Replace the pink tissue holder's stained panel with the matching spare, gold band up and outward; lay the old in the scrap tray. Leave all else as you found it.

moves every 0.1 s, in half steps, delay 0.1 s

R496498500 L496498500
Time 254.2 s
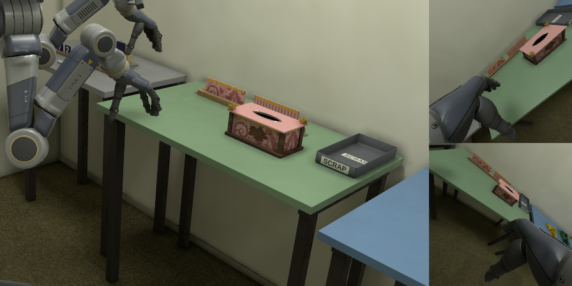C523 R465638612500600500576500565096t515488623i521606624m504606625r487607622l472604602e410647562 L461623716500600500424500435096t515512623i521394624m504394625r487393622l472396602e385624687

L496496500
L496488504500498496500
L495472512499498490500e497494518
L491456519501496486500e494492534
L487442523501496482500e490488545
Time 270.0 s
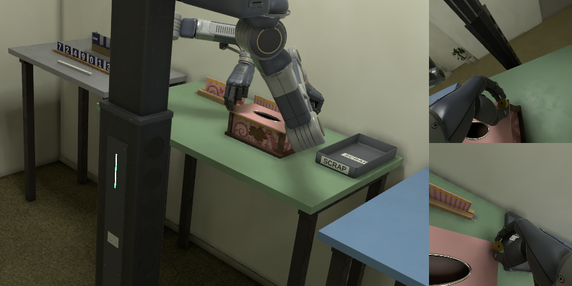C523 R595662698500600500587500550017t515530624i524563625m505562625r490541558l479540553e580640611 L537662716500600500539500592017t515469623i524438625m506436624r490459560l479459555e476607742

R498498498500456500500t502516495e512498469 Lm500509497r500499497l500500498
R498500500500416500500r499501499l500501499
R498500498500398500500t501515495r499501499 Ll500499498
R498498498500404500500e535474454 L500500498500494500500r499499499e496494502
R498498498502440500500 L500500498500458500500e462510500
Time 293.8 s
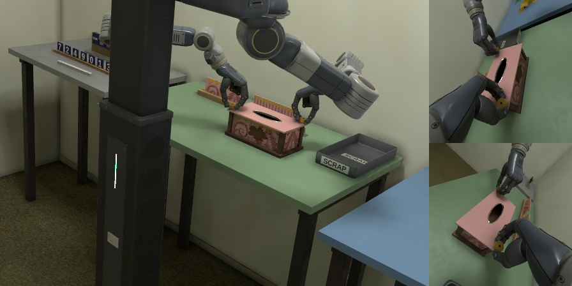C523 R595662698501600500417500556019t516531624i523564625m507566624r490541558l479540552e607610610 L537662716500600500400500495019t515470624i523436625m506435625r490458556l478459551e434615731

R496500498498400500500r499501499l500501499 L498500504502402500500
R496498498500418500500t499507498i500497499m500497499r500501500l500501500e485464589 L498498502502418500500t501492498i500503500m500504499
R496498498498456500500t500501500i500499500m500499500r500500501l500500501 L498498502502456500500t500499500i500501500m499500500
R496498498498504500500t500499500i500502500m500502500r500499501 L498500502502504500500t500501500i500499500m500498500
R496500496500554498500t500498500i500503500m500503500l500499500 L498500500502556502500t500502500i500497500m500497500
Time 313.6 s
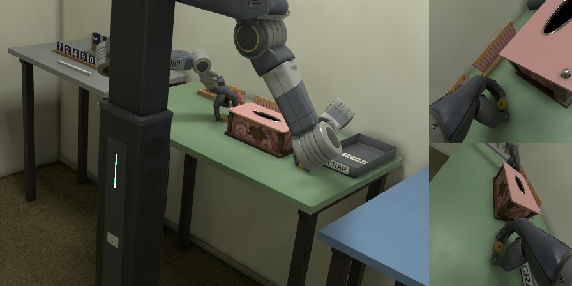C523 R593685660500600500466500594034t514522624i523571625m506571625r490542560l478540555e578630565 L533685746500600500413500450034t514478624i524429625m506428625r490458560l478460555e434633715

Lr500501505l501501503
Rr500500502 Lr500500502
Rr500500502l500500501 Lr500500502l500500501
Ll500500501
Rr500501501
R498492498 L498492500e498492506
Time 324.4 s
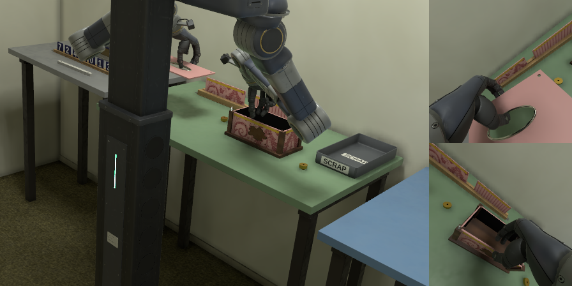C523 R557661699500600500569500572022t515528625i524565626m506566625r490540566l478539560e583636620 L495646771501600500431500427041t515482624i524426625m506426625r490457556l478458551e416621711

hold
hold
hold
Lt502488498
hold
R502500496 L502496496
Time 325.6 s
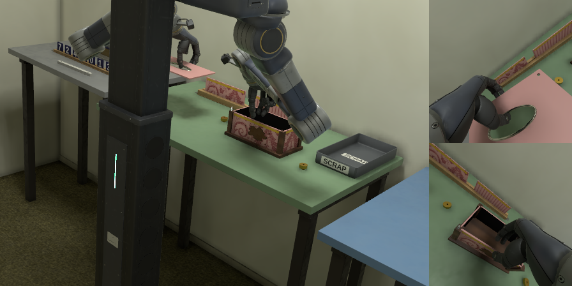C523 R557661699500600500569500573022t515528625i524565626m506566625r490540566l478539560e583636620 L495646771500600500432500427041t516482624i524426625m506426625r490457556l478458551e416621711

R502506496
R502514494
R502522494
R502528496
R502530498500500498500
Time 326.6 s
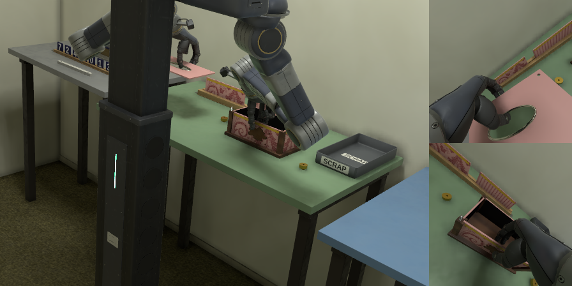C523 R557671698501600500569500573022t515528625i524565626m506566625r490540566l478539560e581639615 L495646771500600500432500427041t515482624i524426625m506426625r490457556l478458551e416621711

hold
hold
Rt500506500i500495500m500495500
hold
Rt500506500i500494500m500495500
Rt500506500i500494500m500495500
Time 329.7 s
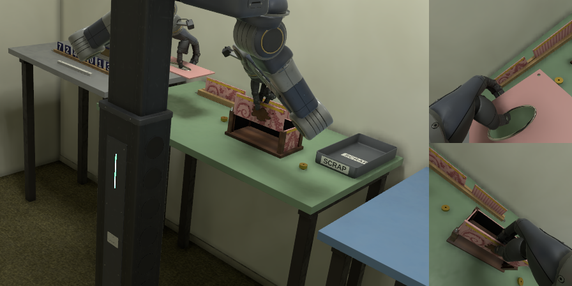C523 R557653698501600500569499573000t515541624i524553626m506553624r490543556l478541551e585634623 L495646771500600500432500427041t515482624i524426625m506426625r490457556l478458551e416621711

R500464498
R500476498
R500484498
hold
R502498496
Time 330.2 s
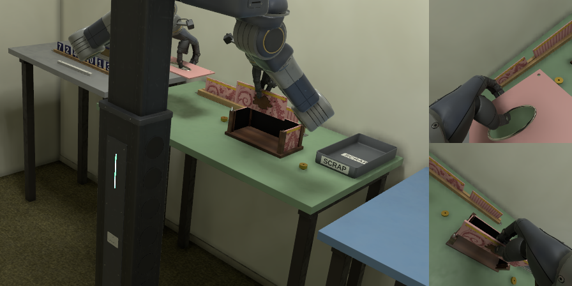C523 R557644698501600500569499573000t515541624i524552626m506553624r490543556l478541551e586630629 L495646771500600500432500427041t515482624i524426625m506426625r490457556l478458551e416621711

hold
hold
hold
R512500495498494502500
R526500495494486504500
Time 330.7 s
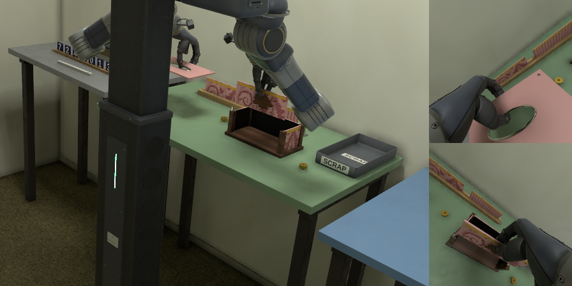C523 R558644698500600499567500574000t515541624i524552626m506553624r490543556l478541551e587630628 L495646771500600500432500427041t515482624i524426625m506426625r490457556l478458551e416621711

R552500491488474507500
R575502488483462511500e541482448
R593502485477450513500
R605502482475444513500
R607502484475442511500
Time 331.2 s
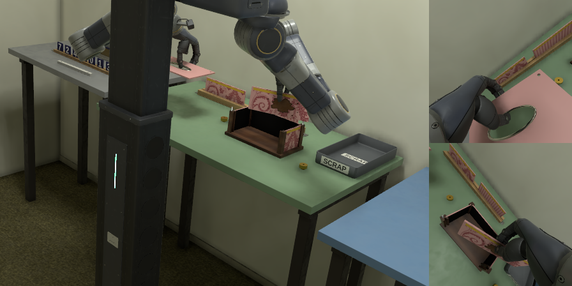C523 R576645695495598483540518590000t514541624i524552626m506553624r490543556l478541551e595627618 L495646771500600500432500427041t515482624i524426625m506426625r490457556l478458551e416621711

R605502484472442508500
R603504484472440504500
R603504482472440500500
R603504482472442496500
R601504480472442494500
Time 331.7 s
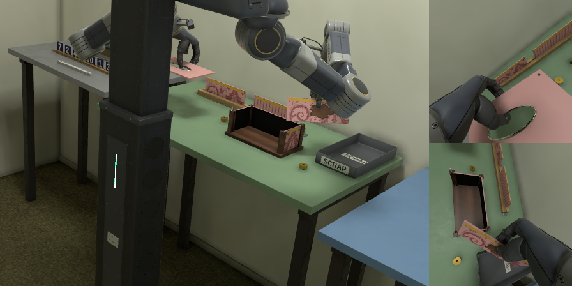C523 R608646690510589455484546587000t514541624i524552626m506553624r490543556l478541551e606611617 L495646771500600500432500427041t515482624i524426625m506426625r490457556l478458551e416621711

R601506480471440490500
R599508480473440485500e514444533
R591516481475440483500
R579528482477442483500
R559550485485460489500t509547468i492473485m498479487
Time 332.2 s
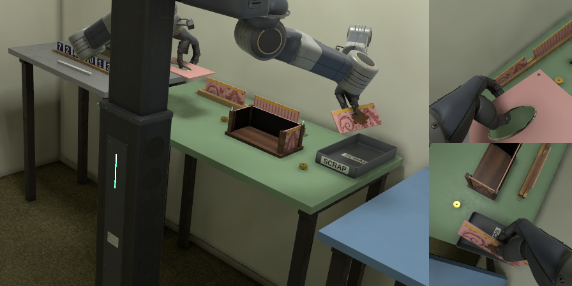C523 R633649685543574449453567558000t514541624i524552626m506553624r490543556l478541551e609600624 L495646771500600500432500427041t515482624i524426625m506426625r490457556l478458551e416621711

R539570490494482494500
R520584493
R506586496
R500576498
R498560498
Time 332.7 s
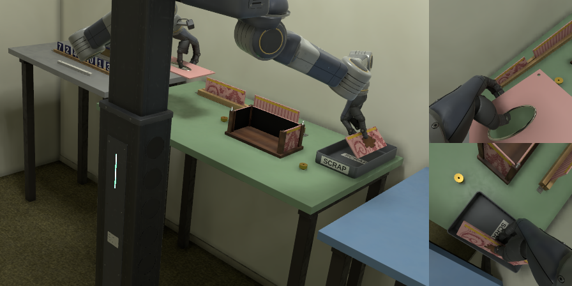C523 R641671684552570451449572548000t515541624i525552626m507553625r490543556l478541551e605607628 L495646771500600500432500427041t515482624i524426625m506426625r490457556l478458551e416621711

R496538498e493508510 Lt500488498i500506499
R498520498
R500510498
R498506496t507538479i494479489m498483490
R498502498500500500500t502514495i498493497m499494497
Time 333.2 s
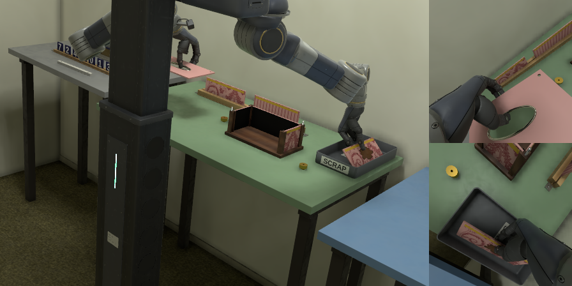C523 R641677684552570451449572548000t515541624i525552626m507553625r490543556l478541551e604608629 L495646771500600500432500427041t515482624i524426625m506426625r490457556l478458551e416621711

Rt500499500i501501500m500501500
Rt500498500i501502500m500502500
Rt500497500i500503500m500503500
Rt500497500i500503500m500504500
Rt500490499i500510499m500511500r500498504l500500503
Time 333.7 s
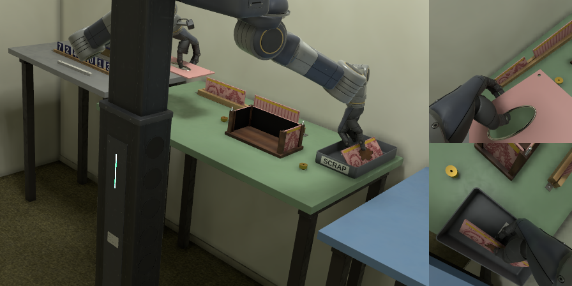C523 R641677684552570451449572548004t515537625i525556626m506556625r490543556l478541551e603608629 L495646771500600500432500427041t515482624i524426625m506426625r490457556l478458551e416621711

Rt500492499i499508499m500507500r500499503l500499503
Rr500498506l501498506
Rt500499500i499501500r500500504l500499504
Rr500500504l500500503
Rr500500502l500500502
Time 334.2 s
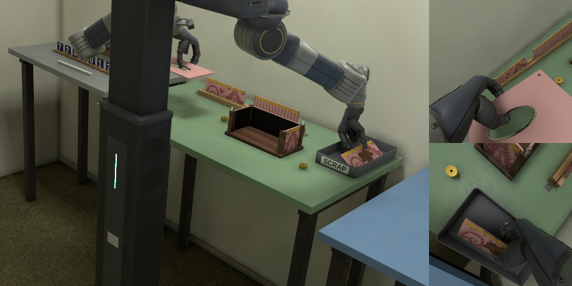C523 R641677684552570451449572548021t515529624i524565625m506564625r490541562l478540557e603608629 L495646771500600500432500427041t515482624i524426625m506426625r490457556l478458551e416621711

Rr500500502
Rl501500501
Rr500500501l501500501
Rr500499501
R498498498
R496498500r500499501
R492496504
R488494507
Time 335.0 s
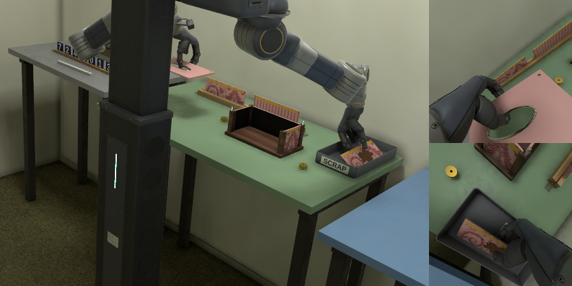C523 R641677684552570451449572548020t515529624i524564625m506564625r490540566l479539559e603608629 L495646771500600500432500427041t515482624i524426625m506426625r490457556l478458551e416621711

R485484511
R483472515
R481462515
R481454515
R481434515
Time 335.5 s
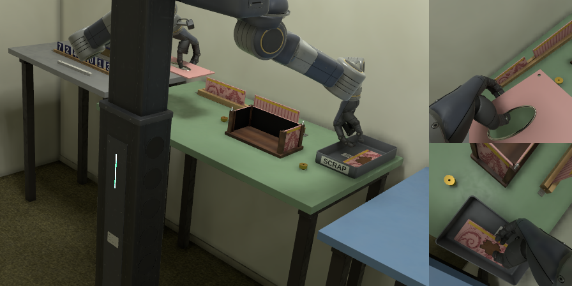C523 R636671689552570451449572548020t515529624i524564625m506564625r490540566l479539559e604606631 L495646771500600500432500427041t515482624i524426625m506426625r490457556l478458551e416621711

R479416515500502500500t500499500i500501500m500501500
R469414522502508502500e507462516
R456424531506516506500
R438452543513530509500 Lt502488498
R425480552519544511500
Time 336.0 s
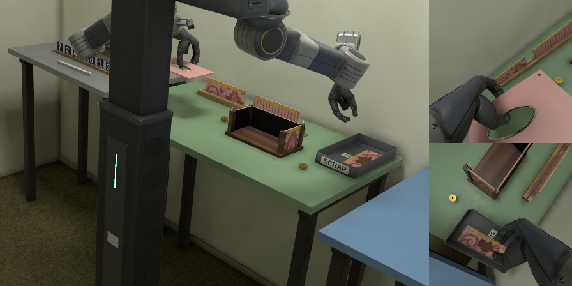C523 R629652695548572450451570552022t515528624i524565625m506565625r490540566l479539559e605599634 L495646771500600500432500427041t515482624i524426625m506426625r490457556l478458551e416621711

R419496555521548513500
R419500555521548513500e485512515
R419500553523548511500e487516513
R419500553522546507500
R419500551524546505500
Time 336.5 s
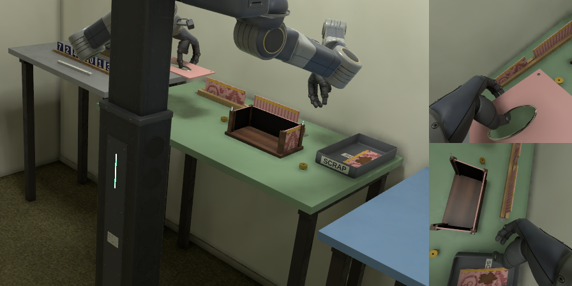C523 R604650711515586452476551583022t515528624i524565625m506565625r490540566l479539559e600604640 L495646771500600500432500427041t516483624i524426625m506426625r490457556l478458551e416621711

R419500553524548503500
R417500551524548501500
R417502551524546501500
R417500551526546499500e473520520 Lt500488498
R415500551524548495500e468512530
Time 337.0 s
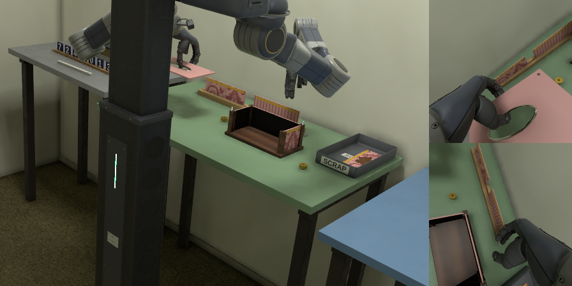C523 R581651727496595470515531594022t515528624i524565625m506565625r490540566l479539559e594611643 L495646771500600500432500427041t516483624i524426625m506426625r490457556l478458551e416621711

R415502551524548493500e460506540
R415502551524546491500e451504549
R417500549521546489500e441500555
R420502544519546489500e435494558
R436506536518536491500
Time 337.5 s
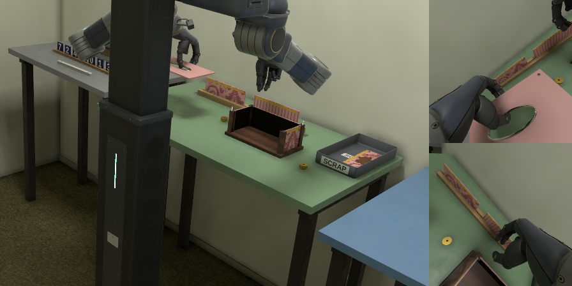C523 R558652742497600492556509583022t515528624i524565625m506565625r490540566l479539559e580611657 L495646771500600500432500427041t516482624i524426625m506426625r490457556l478458551e416621711

R455510525514526493500
R475514513508514498500
R490514505
R498508498
hold
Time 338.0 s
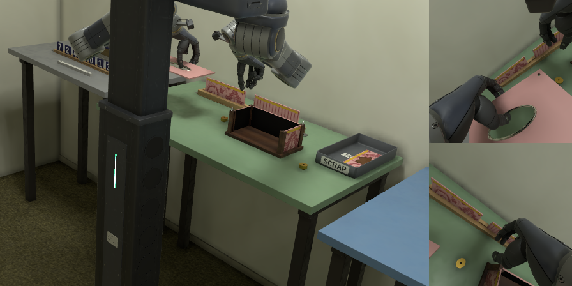C523 R549655748500600500569500573022t515528624i524565625m506565625r490540566l479539559e572611661 L495646771500600500432500427041t516482624i524426625m506426625r490457556l478458551e416621711

R500498496500500500500
hold
R500498498
B504507500
B510518500
B517530500
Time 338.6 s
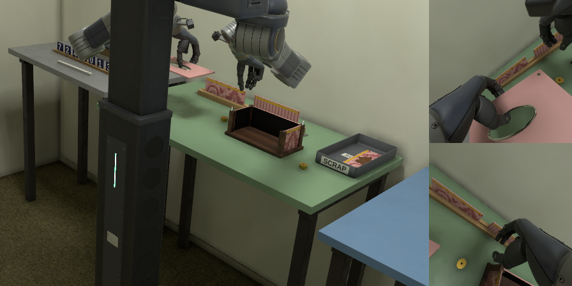C523 R549655749500600500569500573022t515528624i524565625m506565625r490540566l479539559e572611662 L495645772500600501432501427041t516482624i524426625m506426625r490457556l478458551e415621712

B523540500
B527548500
B529552500
B529552500
B528549500
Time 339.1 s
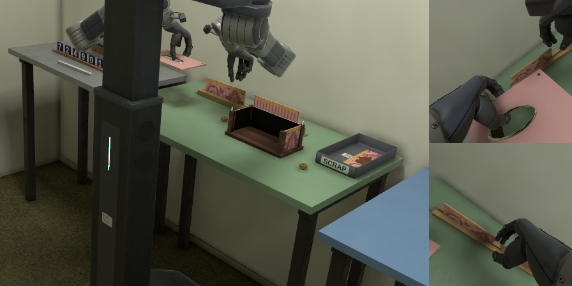C523 R540655777500600500569500573022t515528624i524565625m506565625r490540566l479539559e564611686 L486647800500600500432500427041t516482624i524426625m506426625r490457556l478458551e408621736

B524543500
B519534500
B513522500
Lt499488498 B506510500
hold
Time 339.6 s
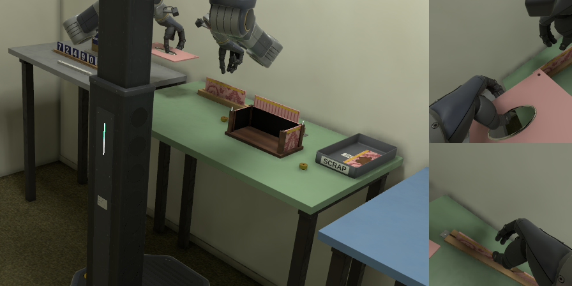C523 R533655798500600500568500573022t515528624i524565625m506565625r490540566l479539559e557612709 L479647821501600500432500427041t515482624i524426625m506426625r490457556l478458551e400621759

hold
hold
hold
hold
hold
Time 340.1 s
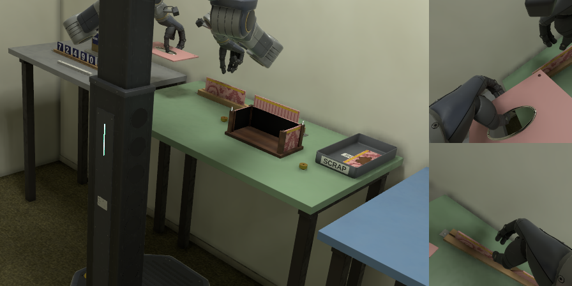C523 R534655797500600500569500573022t515528624i524565625m506565625r490540566l479539559e557611710 L480646820500600500432500427041t514482624i524426625m506426625r490457556l478458551e400621760

hold
Lt502488498i499506499
hold
hold
R500502498
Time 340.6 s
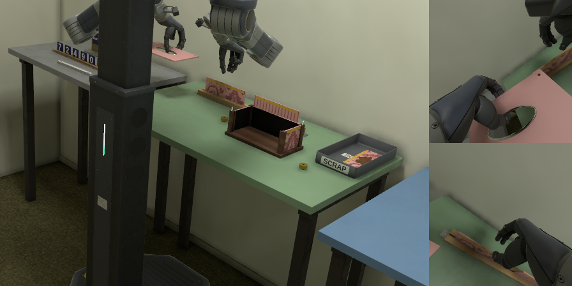C523 R534655797500600500569500573022t515528624i524565625m506565625r490540566l479539559e557611710 L480646820500600500431500427041t515483624i524426625m506426625r490457556l478458551e400621760

R500508498
R500518496
R502526496
R502534496
R502540498
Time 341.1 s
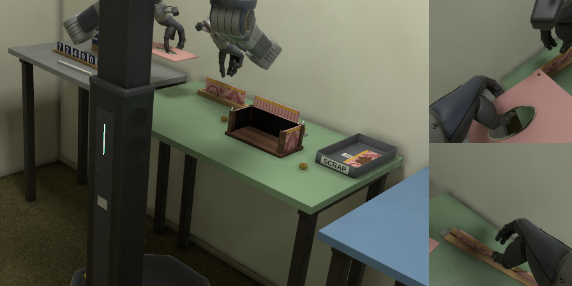C523 R534661797500600500569500573022t515528624i524565625m506565625r490540566l479539559e556614709 L480646820500600500432500427041t515483624i524426625m506426625r490457556l478458551e400621760

R502542498
R500542496
R500536496
R500528496
R500518498
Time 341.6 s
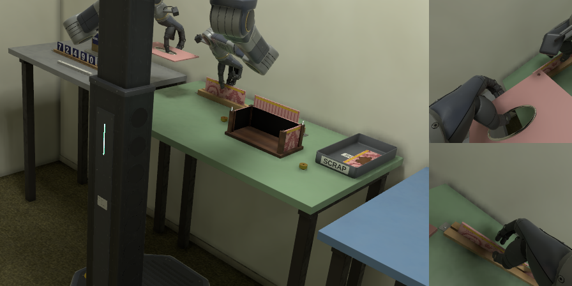C523 R534671797500600500569500573022t515528624i524565625m506565625r490540566l479539559e554617707 L480646820500600500432500427041t515483624i524426625m506426625r490457556l478458551e400621760

R500510498
R500504498
hold
hold
Rt500505500i500495500m500495500
hold
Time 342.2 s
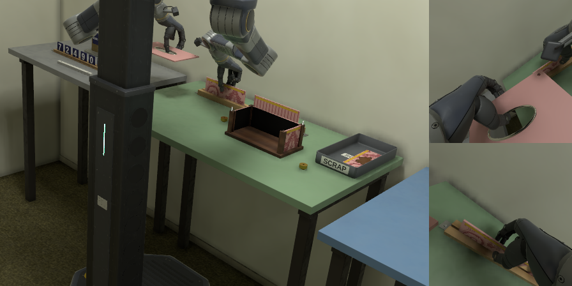C523 R534673797500600500569500573022t515528624i524565625m506565625r490540566l479539559e553618707 L480646820500600500432500427041t515483624i524426625m506426625r490457556l478458551e400621760

Rt500505500i500495500m500495500
Rt500504500i500495500m500495500
Rt500504500i500495500m500495500
Rt500504500i500494500m500495500
Rt500504500i500494500m500495500
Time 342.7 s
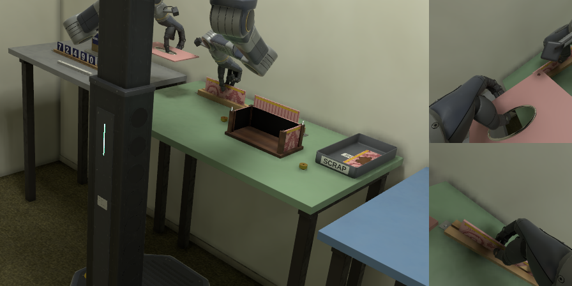C523 R534673797500600500569500573006t515536624i524556626m506556625r490540566l479539559e553618707 L480646820500600500432500427041t515483624i524426625m506426625r490457556l478458551e400621760

Rt500504500i500495500m500495500
Rt500505499i499497499m500498499 Lt500488498
Rt503524489i497489494m499490493r500501498l500500499
Rt506540476i495481489m498482488r500500497l500500497
Rt507545470i494477487m497479486r500500497
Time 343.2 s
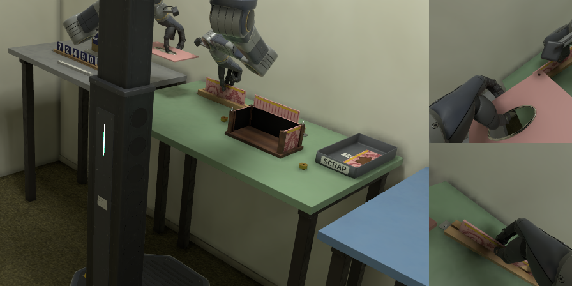C523 R534673797500600500569500573000t515539624i524553625m507553625r490540565l479539559e553618707 L480646820500600500432500427041t515483624i524426625m506426625r490457556l478458551e400621760

Rt507543471r500500497l501501497
R500496496i494475487m498478486r500500497
R500492496r500500497l501501498
R500484496r500500497l500500498
R500474496e508486506
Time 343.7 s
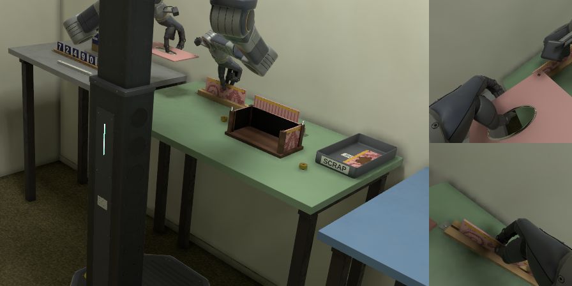C523 R534673797500600500569500573000t515541623i524553626m506553625r490540560l479541554e554618707 L480646820500600500432500427041t515483624i524426625m506426625r490457556l478458551e400621760

R500464496i493476486r500501497l500500498
R500452496
R500440496
R500422498r499501499l500501499
R501414490
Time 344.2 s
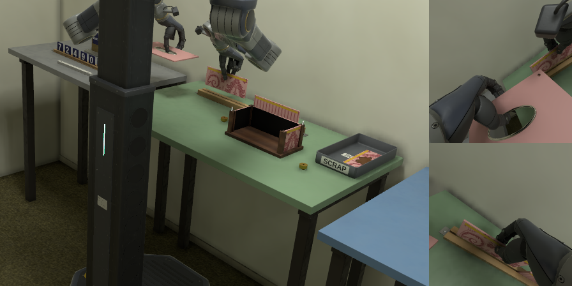C523 R534660797500600500569500573000t515541623i524552625m506553625r490541557l479541552e556614708 L480646820500600500432500427041t515483624i524426625m506426625r490457556l478458551e400621760

R505416474e524474501
R509432447r500502499e537486486
R514456419498500498500
R516478399
R518492391498500498500
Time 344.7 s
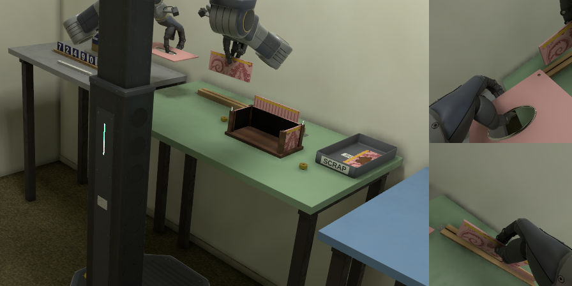C523 R536643784501600500568500573000t515541623i524552625m506553625r490543556l478542551e564611706 L480646820500600500432500427041t515483624i524426625m506426625r490457556l478458551e400621760

R518498389498498498500e541532438
R516502391496498498500e537528438
R515502401496500498500e527526442
R513500417e519522449
R510500435e514516459
